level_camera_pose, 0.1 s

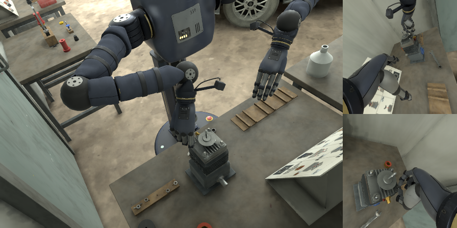R -44 685 493, 0 100 0, -23 0 -97, 1, tips 15 36 106, 21 58 108, 7 45 71, -10 41 64, -21 41 57. L 215 647 667, -14 98 -13, 50 18 85, 96, tips 15 14 122, 21 -109 123, 4 -109 124, -13 -109 121, -28 -107 100. Base. Camera 894, -12 74 66, 99 16 0
R489671373500600500477500403001t500500500i500500500m500500500r500500500l500500500 L554662417486598487550518585096t500500500i500500500m500500500r500500500l500500500 B500500500

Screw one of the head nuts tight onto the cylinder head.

R489671373500600500477500403000t504504498i499495497 Ll500500499
